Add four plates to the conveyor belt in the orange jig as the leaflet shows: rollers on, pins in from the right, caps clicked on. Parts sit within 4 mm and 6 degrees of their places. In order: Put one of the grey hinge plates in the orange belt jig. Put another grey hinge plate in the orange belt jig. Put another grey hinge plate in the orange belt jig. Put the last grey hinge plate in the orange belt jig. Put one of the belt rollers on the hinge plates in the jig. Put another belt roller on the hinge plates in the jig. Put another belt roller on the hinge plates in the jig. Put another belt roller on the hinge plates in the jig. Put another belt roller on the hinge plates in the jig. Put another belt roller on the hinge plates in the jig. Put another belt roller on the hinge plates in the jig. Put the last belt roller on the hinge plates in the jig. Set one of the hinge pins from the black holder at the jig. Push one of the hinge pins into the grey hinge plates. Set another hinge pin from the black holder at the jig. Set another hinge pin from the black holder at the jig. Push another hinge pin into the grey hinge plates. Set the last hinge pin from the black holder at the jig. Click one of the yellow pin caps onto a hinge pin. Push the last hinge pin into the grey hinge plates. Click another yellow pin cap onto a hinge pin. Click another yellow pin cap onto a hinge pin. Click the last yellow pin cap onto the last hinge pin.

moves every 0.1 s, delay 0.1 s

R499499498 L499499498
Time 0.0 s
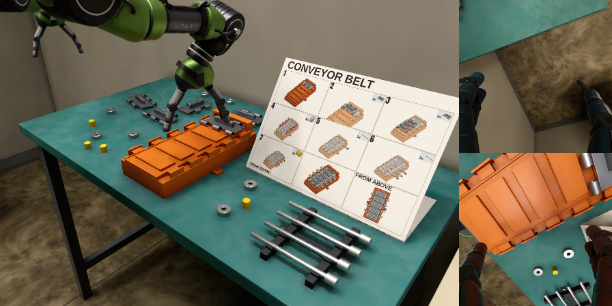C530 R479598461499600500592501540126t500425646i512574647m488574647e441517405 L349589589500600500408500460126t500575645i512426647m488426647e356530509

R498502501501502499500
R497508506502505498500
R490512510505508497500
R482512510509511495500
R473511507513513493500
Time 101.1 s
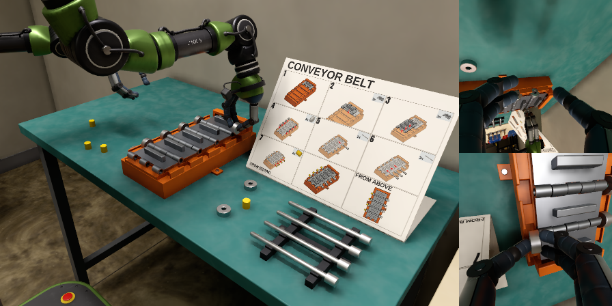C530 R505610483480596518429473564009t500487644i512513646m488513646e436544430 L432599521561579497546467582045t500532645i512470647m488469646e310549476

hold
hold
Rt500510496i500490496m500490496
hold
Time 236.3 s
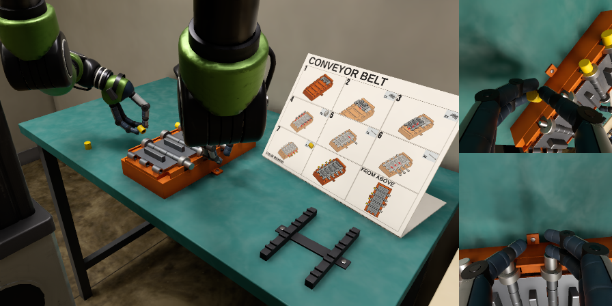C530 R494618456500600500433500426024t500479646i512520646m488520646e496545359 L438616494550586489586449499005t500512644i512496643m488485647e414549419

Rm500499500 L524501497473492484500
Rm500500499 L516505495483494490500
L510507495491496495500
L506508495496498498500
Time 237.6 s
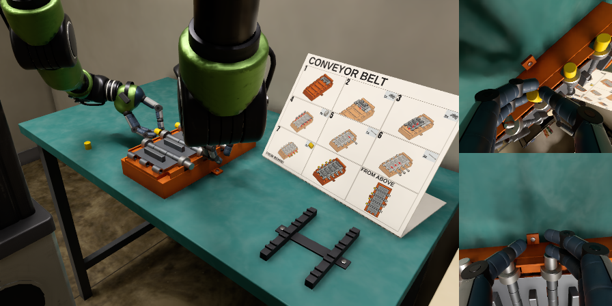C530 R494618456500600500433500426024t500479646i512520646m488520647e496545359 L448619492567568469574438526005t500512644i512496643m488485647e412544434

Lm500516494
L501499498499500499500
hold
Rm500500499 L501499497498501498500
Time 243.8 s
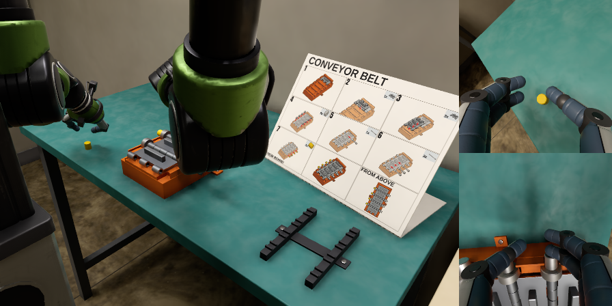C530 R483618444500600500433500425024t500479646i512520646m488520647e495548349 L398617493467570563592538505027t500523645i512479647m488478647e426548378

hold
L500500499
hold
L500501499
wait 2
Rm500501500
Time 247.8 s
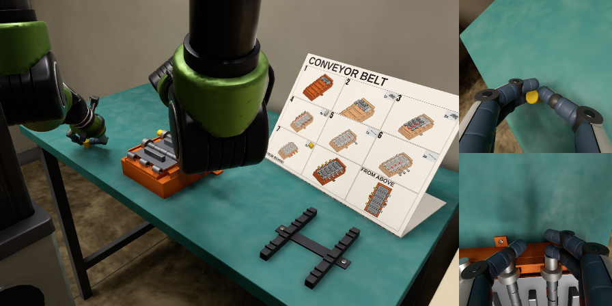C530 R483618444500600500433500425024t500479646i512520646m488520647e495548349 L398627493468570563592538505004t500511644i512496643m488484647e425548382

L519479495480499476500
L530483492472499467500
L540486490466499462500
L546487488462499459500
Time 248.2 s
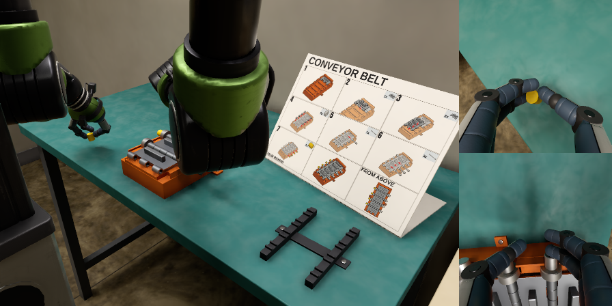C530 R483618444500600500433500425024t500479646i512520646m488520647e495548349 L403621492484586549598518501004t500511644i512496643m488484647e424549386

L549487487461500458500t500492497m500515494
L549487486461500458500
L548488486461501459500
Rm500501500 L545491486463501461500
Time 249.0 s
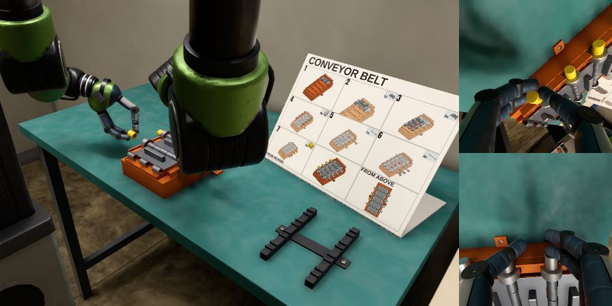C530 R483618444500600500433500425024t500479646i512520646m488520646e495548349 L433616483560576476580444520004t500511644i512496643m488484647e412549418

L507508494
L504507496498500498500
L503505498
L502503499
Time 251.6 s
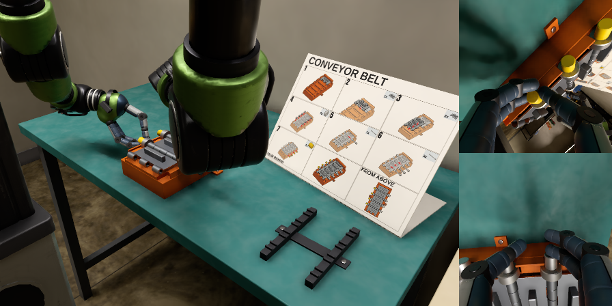C530 R483618444500600500433500425024t500479646i512520646m488520647e495548349 L440619478569564465572434522004t500512644i512496643m488485646e411547425

hold
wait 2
L501500497t500497499i500498501m500513495
L500500498t500499500i500496502m500511496
L499500499i500495502m500509497
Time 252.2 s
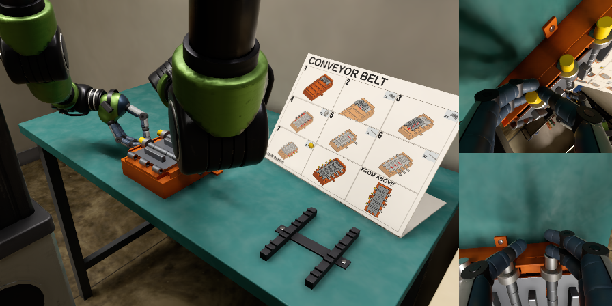C530 R483618444500600500434500425024t500479646i512520646m488520647e495548349 L441619478569564466572434522004t500511644i512496643m488484646e411547424

L499500499t500500501i500496502m500508498
L498499500i500496501m500507498
L497499500t500500501i500497501m500506499
L498499500m500505499
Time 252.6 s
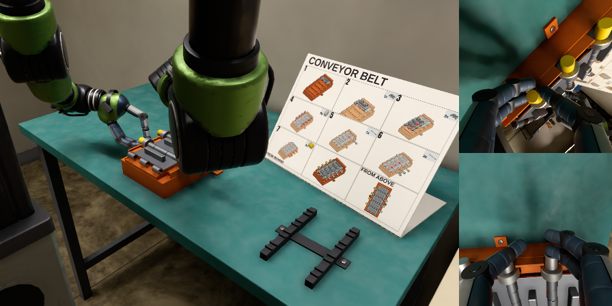C530 R483618444500600500433500425024t500479646i512520646m488520647e495548349 L440619478569564465572434522008t500513645i512491645m488484646e411547425

hold
Lt500499499i500499501
Rm500500499 Lm500504499
hold
hold
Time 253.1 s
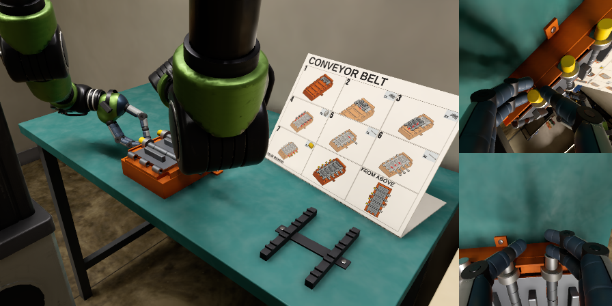C530 R483618444500600500433500425024t500479646i512520646m488520647e495548349 L440619478569564465572434522011t500514646i512488646m488485647e411547425

R503498496 L499498499t500499500m500502499
R507495491 Lt500500501m500500499
R508484482500501500500m500499501 L499498499t500502500i500498500m500498500
R507471474t500497500i500503500m500502501 L499497499t500503500i500497500m500497500
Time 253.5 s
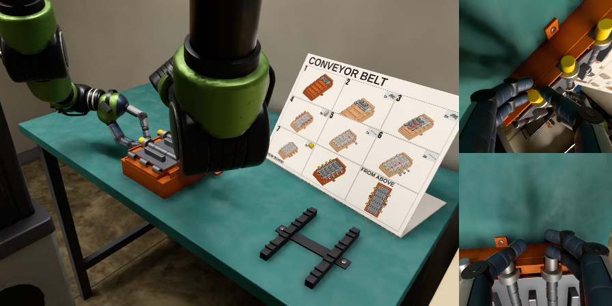C530 R484617444500600500433500425024t500479646i512520646m488520646e495548348 L440619478569564465572434522012t500515646i512488646m488484647e411547425

R504457468 L499492499t500504499i500495500m500496500
R501449464t500496500i500504500m500504500 L499485500501500501500t500506500i500493500m500494500
R500451467t500489500i500511500m500511500 L499476501503500505500i500494500m500496499
R500459472t500496500i500503500m500504500 L498467501506500511500i500495500
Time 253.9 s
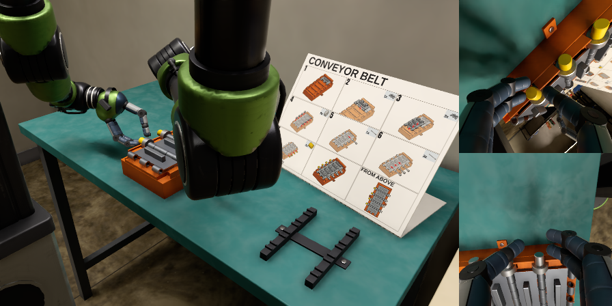C530 R485606435500600500433500426029t500476646i512523647m488522647e498550338 L439617479569564466572434522020t500519646i512484646m488479647e411547424

R501470479t500490500i500510500m500510500 L498459501509500519500t500504500i500495501m500498500
R501479484t500497500i500503500m500503500 L498455501512500526500t500504499i500495500m500498500
R501485488t500489500i500511500m500511500 L499457500513500526500t500512499i500488500m500490500
R501489491t500497500i500503500m500503500 L499463500512500522500t500503500i500496500m500497500
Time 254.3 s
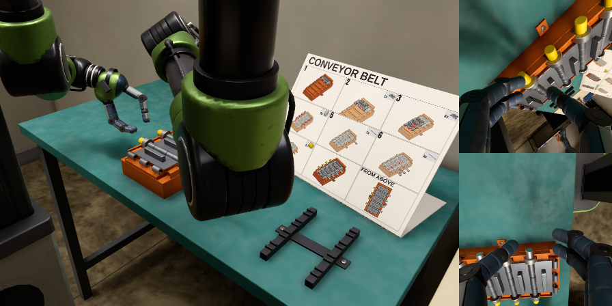C530 R485595427500600500433500426047t500467646i512531647m488531647e499550332 L438606480556578472583447517029t500524646i512478647m488477647e415550412

R501492494t500490500i500510500m500510500 L500472500509500517500t500509500i500490500m500491500
R500495495t500485500i500516500m500516500 L500480500507500512500t500504500i500496500m500496500
R500497497t500477500i500523500m500523500 L500486500505500508500t500512500i500488500m500488500
Rt500474500i500524500m500527500 L500490499503500506500t500503500i500497500m500497500
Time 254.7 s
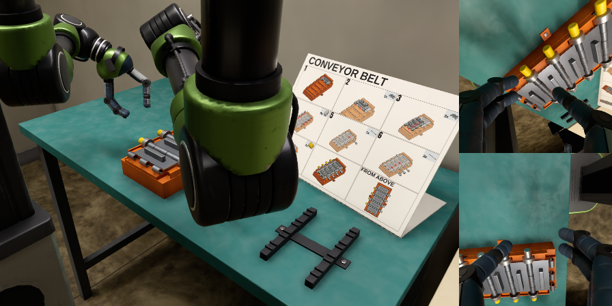C530 R486592425500600500433500426067t500457646i512541647m488541647e500550331 L438596480537591482593465511047t500532645i512469647m488469647e418550404

Rt500478500i500525499m500522500 L500493499502500504500t500510500i500490500m500490500
Rt500486500m500515500 L500495498t500515500i500485500m500485500
Rt500491499m500509499 L500497498501500501500t500523500i500477500m500477500
Ri500503500 L500498498t500523500i500476500m500476500
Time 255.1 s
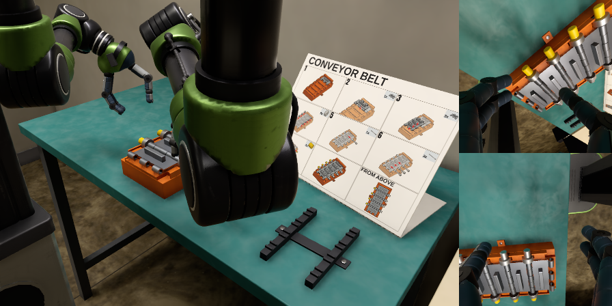C530 R486591425500600500433500426124t500429646i512571647m488570647e500550331 L437594480531594484595470510067t500543646i512459647m488459647e418550402

Lt500522500i500478500m500478500
Lt500515500
Lt500510499i500490499m500490499
hold
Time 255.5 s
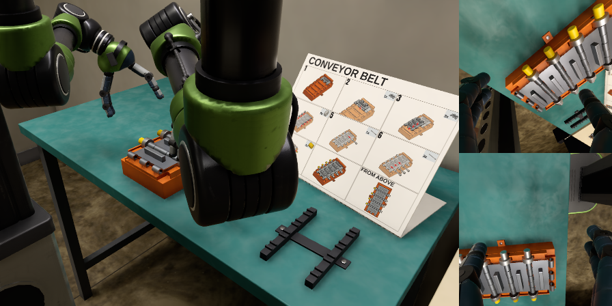C530 R486591425500600500433500426126t500425645i512574646m488574647e500550331 L437593480531594485595470510122t500570646i512431647m488431647e418550402

Lt500502500
hold
hold
hold
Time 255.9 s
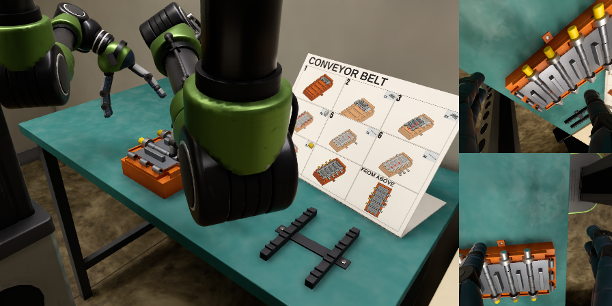C530 R486591425500600500433500426126t500425645i512574647m488574647e500550331 L437593480531594485595470510126t500575645i512426646m488427647e418550402

hold
hold
hold
hold
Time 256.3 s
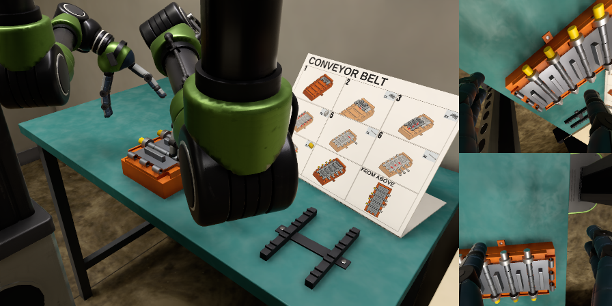C530 R486591425500600500433500426126t500425645i512574647m488574647e500550331 L437593480531594485595470510126t500575646i512426646m488426646e418550402

done
